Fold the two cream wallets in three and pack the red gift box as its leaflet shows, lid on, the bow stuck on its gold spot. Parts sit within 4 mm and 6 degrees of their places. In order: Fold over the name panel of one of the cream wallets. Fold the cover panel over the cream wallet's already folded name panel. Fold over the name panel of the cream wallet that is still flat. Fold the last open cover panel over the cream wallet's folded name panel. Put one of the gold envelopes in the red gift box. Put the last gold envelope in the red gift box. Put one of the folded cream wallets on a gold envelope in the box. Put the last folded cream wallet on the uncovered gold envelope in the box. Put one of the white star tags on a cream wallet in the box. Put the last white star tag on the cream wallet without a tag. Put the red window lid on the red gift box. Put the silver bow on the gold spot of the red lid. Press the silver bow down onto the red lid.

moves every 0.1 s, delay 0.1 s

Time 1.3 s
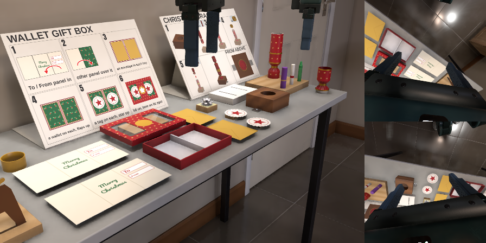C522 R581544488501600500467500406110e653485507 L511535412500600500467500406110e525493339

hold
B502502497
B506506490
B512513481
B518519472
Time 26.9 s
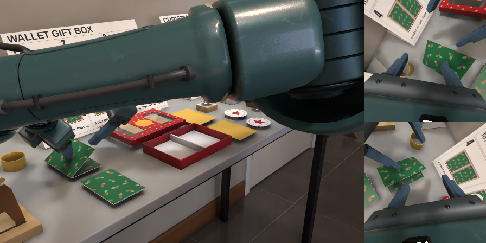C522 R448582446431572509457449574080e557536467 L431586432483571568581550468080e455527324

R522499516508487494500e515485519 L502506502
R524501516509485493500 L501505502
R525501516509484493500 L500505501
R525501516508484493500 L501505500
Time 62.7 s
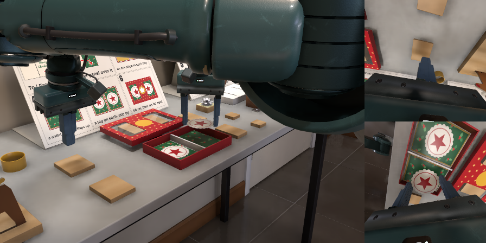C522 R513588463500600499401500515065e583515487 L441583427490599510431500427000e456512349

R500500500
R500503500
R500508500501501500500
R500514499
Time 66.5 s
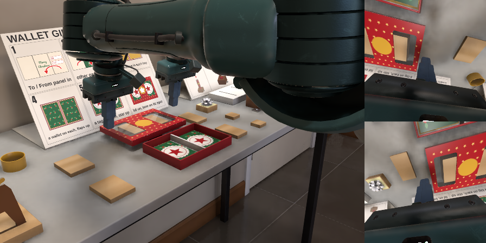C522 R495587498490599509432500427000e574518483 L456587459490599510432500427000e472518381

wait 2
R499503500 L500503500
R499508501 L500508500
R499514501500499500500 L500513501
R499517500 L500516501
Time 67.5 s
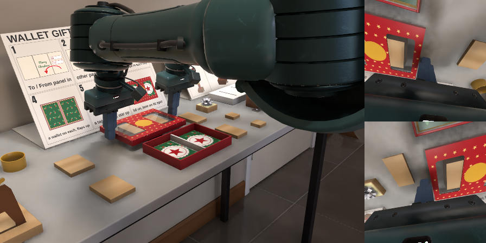C522 R494595498490599509432500426000e572522481 L456594459490599509432500427000e474522382

R497500496 L504500503
R497499496 L503499503
R498493498 L501493502
R500487497 L503487501
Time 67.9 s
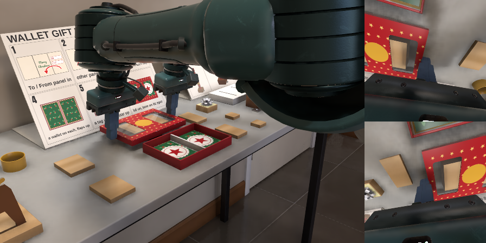C522 R493595497490599510432500427000e571522481 L457594460490599509432500427000e475523383

R507483491 L511483495
R516483484 L519483488
R524490476e526486513 L528490481e482483480
R531497472 L534497475500501500500
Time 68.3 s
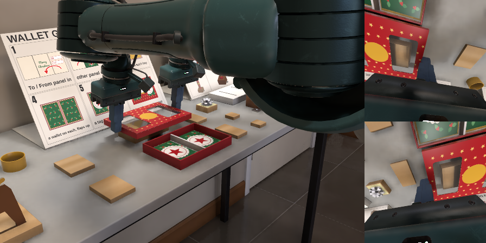C522 R499589493490599510432501427000e576518484 L462588456490599509432500427000e471518379

R533501470499500500500 L537501473
R534502469499501500500 L537502473
R533502470 L535502474
R531501472 L533501476
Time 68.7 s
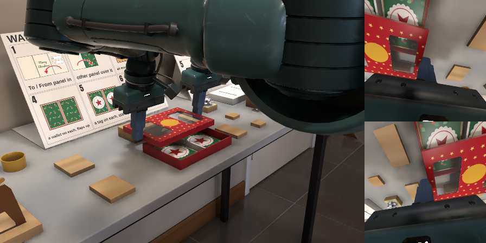C522 R514590481490599510431501427000e589515489 L477589444489599509431499427000e465513371

R523501479 L526501482500501499500
R514501486 L517501488
R506500492 L509500495
R502500496 L504499499
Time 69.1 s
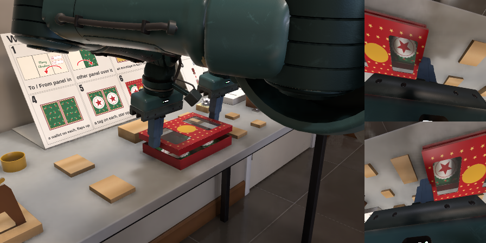C522 R523590474490599510431500427000e596514490 L486589437489599509431499428000e463512367

hold
hold
R499503499 L502503502
R500507499 L502507502501501499500
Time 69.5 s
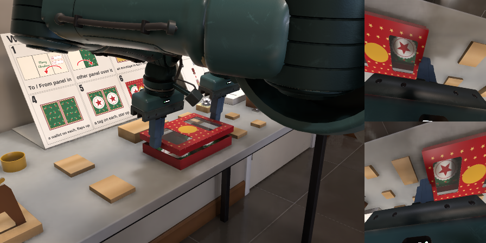C522 R523591474490599510431500427000e597515491 L486590437489599509431499428000e463512367

R500510499 L502510502
R499511498 L502511502
R498510498 L502511501
R498509498 L502509501
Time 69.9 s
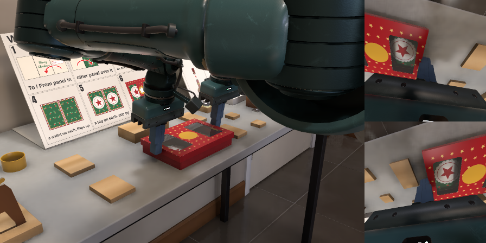C522 R523596474490599510431501428000e596517490 L486594437490599509430499428000e463515368

L501505501
R499501499
R500501500 L500500500
R502500502 L498500498
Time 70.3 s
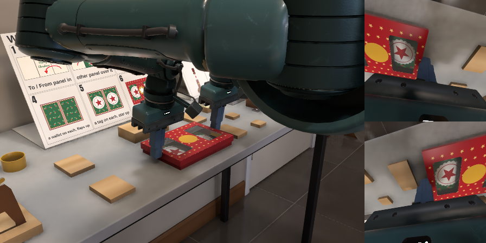C522 R523597474490599510431500427000e596518490 L486596437490599509430500429000e463516367

R505500505500501500500 L496499495
R506498506 L494498494
R503498504
R501499502
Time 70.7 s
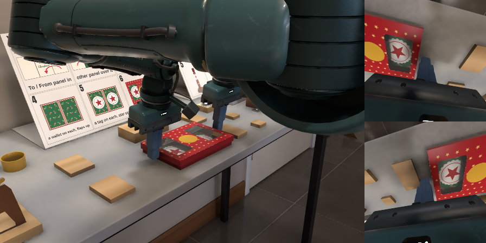C522 R525597475490599510431500428000e598517491 L484595435490599510430500429000e462515365

L500500500
R500500500
R500499500 L500499500
R500495500 L500494500
R500489501500500500514 L499487499500500500514
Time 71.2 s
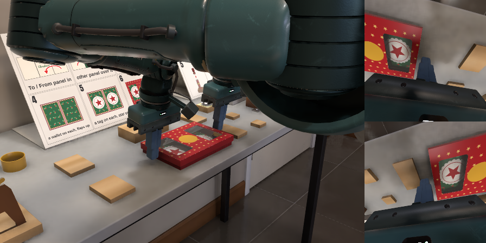C522 R525596476490599510431500428000e599517491 L484595435490599510430500429000e462515365

R499481508500500500508 L496476494500500500509
R498477518500499500517 L491468487500500500531
R496484532 L483468477
R496493544500500500523 L476473467499500500540
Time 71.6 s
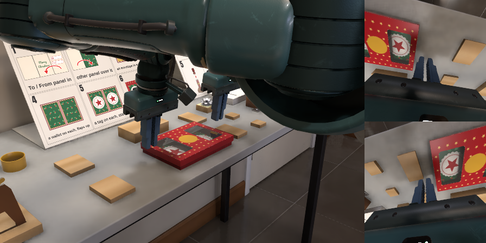C522 R524588481490599510431500427010e601514491 L481583431490599510430500429017e458508357

R495498549e500497501 L473476463499500500533
R495498549500499500518 L474477462500500500540
R495498549 L475479464500500500534e495488456
R495498548501499501513 L478482469499500500532
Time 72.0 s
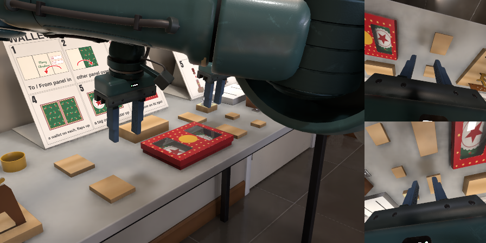C522 R523587500490599509432500427038e601513491 L471574417490599510430500429048e455504341

R495499544 L484487479
R496500537500500500504 L491492487
R498500527 L496496494
R499499516
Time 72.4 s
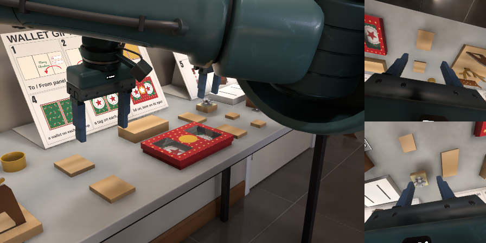C522 R520586520490599509432499427054e595515490 L464568406490599509430500429080e454501329

R499500508501500500500 L500500500
R499500502
hold
hold
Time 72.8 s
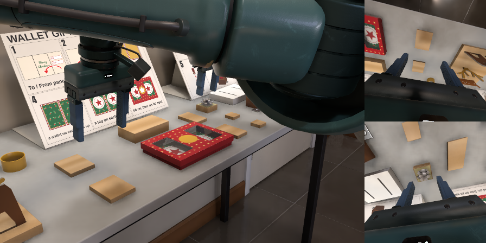C522 R520586523490599509432500426054e594516490 L464568406490599509430499429080e454501329

R501504501
R501509501
R501514501500499500500
R501517501
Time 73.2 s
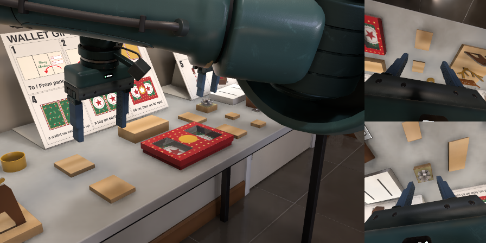C522 R520588523490599509432500426054e594516490 L464568406490599509430499429080e454501329

R501515501
R501511501
hold
R500502500
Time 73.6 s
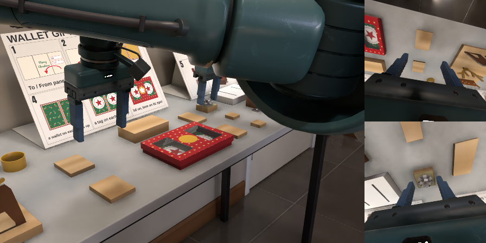C522 R521594524489599509433500426054e593519489 L464568406490599509430499429080e454501329

R500500500500500500494
hold
hold
hold
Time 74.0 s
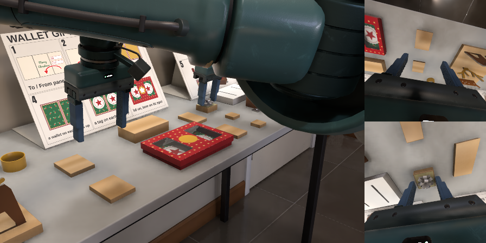C522 R521594524489599509433500426048e593520489 L464568406490599509430499429080e454501329

R500500500500500500489
hold
hold
hold
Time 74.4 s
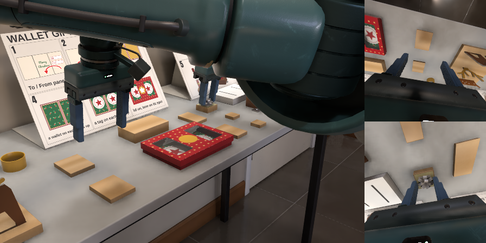C522 R521594524489599509433500426038e593520489 L464568406490599509430499429080e454501329

R500500500500500500495
hold
R501500500500500500496
R500494499
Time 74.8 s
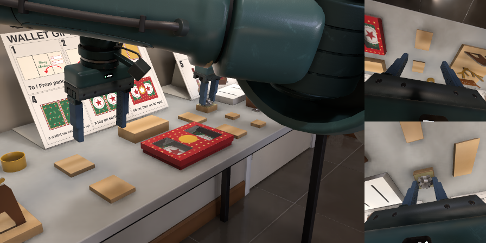C522 R521594524489599509433500426035e593520489 L464568406490599509430499429080e454501329

R499487496
R496484482
R492486467
R490491455
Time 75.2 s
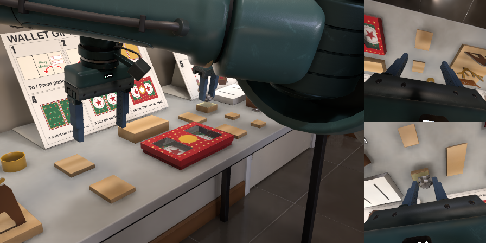C522 R519589516489599510433500426035e595516490 L464568406490599509430499429080e454501329

R489495449
R488498446499501500500
R487498446e488493498
R488498446
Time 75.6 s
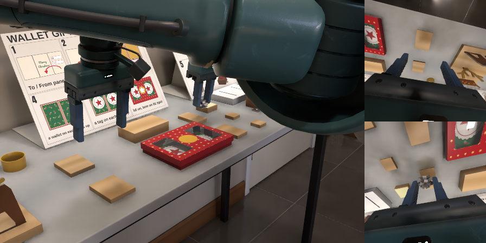C522 R514587493489599510432500427035e593513490 L464568406490599509430499429080e454501329

R488498445
R488497446499501500500
R488497447
R489498450
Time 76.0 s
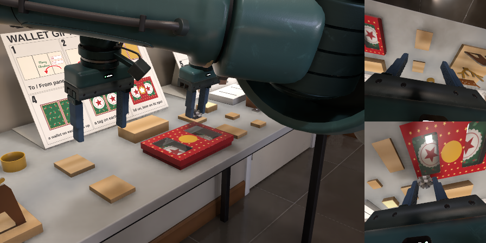C522 R510586472489599510431500427035e587512488 L464568406490599509430499429080e454501329

R490499456500501500500
R493499468
R496499480
R498500491
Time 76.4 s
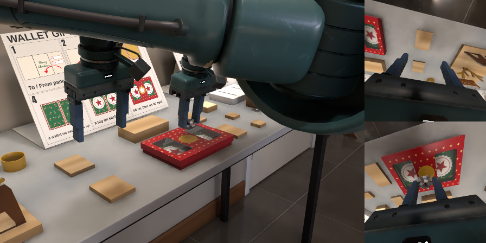C522 R506585455489599510431500428035e576512484 L464568406490599509430499429080e454501329

hold
R500500500
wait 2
R500503501
R500507502
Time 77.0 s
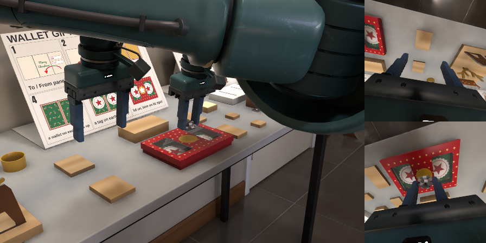C522 R506585454489599510431500428035e576513484 L464568406490599509430499429080e454501329

R500512502
R500515501
R501514500
R500509500
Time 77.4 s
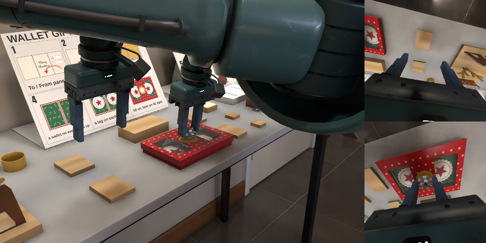C522 R506591455490599510431500428035e575515484 L464568406490599509430499429080e454501329

hold
R500501500500500499515
R500500500500500500511
hold
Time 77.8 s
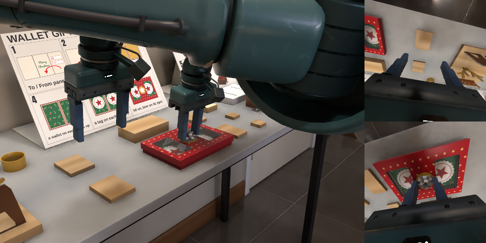C522 R506593455490599510431500428040e575516483 L464568406490599509430499429080e454501329

hold
R500499500
R500492500
R500485501499500499496
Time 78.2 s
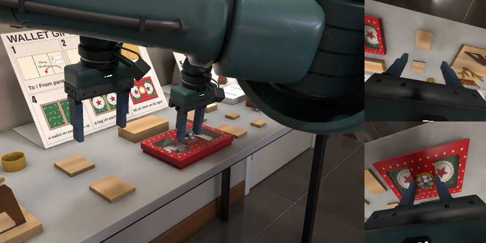C522 R506592455489599510431500428046e575516484 L464568406490599509430499429080e454501329

R500487501495500494500
R500493501491500490500
R499498500493500493500
R499500499497500497500
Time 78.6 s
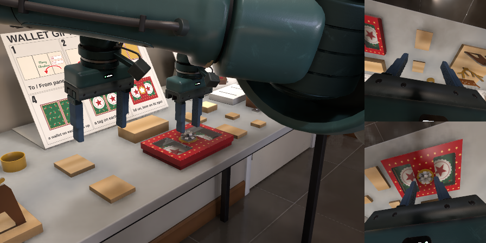C522 R506587455499600501431500428042e574515483 L464568406490599509430499429080e454501329

hold
R500500500500500500466
hold
hold
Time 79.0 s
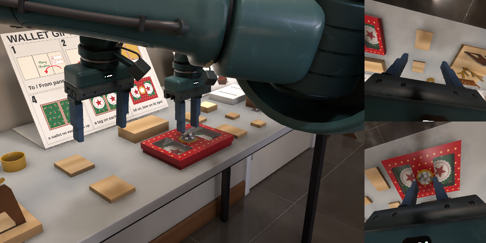C522 R505588455500600500431500428032e573515483 L464568406490599509430499429080e454501329

hold
hold
hold
R500501500
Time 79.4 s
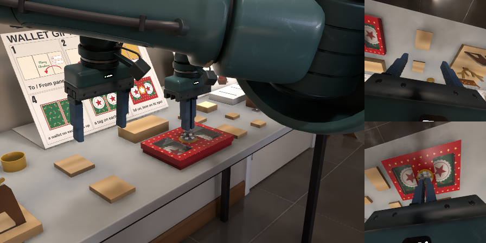C522 R505588455500600500431500428005e573515483 L464568406490599509430499429080e454501329

R500503500
R500506500
R500507500
R500507500
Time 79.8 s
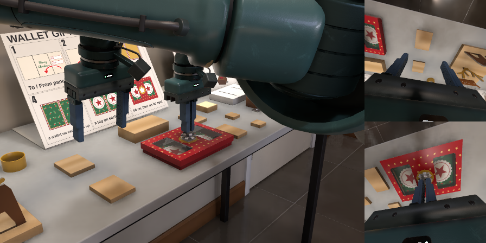C522 R505589455500600500431500428005e573516483 L464568406490599509430499429080e454501329

hold
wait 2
R501499500
R501493500500500500518e501492501
R501481499
